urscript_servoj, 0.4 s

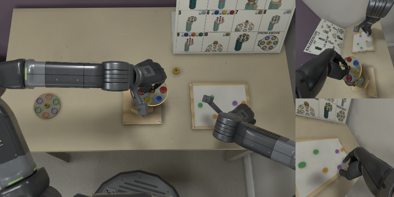R joints 111 45 -124 121 -128 82 -58, 468 -247 45, 0 -1 -100, 78 -63 0, 14, tips 15 27 124, 15 67 126, 6 44 74, -10 40 66, -21 39 59. L joints 125 38 -109 116 88 -50 38, 452 46 204, -1 1 -100, -72 70 1, 2, tips 15 -35 124, 16 -59 126, 7 -45 63, -10 -43 56, -22 -42 50. Torso joints 226. Base. Camera 139 -16 1091, 30 7 -95, 25 -97 1
servoj([1.9339, 0.7941, -2.1718, 2.1073, -2.2264, 1.4341, -1.0104]) # right
rq_move(219) # right
set_thumb([0.015, 0.027, 0.124]) # right
set_index([0.015, 0.067, 0.126]) # right
set_middle([0.006, 0.044, 0.074]) # right
set_ring([-0.010, 0.040, 0.066]) # right
set_little([-0.021, 0.039, 0.059]) # right
servoj([2.1765, 0.6551, -1.8995, 2.0234, 1.5336, -0.8651, 0.6717]) # left
rq_move(251) # left
set_thumb([0.015, -0.035, 0.124]) # left
set_index([0.016, -0.059, 0.126]) # left
set_middle([0.007, -0.045, 0.063]) # left
set_ring([-0.010, -0.043, 0.056]) # left
set_little([-0.022, -0.042, 0.050]) # left
set_torso([0.226])
set_base([0.000, 0.000, 0.0000])

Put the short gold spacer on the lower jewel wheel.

set_thumb([0.015, 0.026, 0.124]) # right
set_middle([0.006, 0.043, 0.074]) # right
servoj([2.1710, 0.6552, -1.9025, 2.0249, 1.5246, -0.8620, 0.6752]) # left
rq_move(255) # left
set_thumb([0.016, -0.046, 0.120]) # left
set_index([0.017, -0.047, 0.122]) # left
set_ring([-0.011, -0.043, 0.056]) # left
set_little([-0.021, -0.041, 0.051]) # left
set_base([0.000, 0.000, 0.0001])
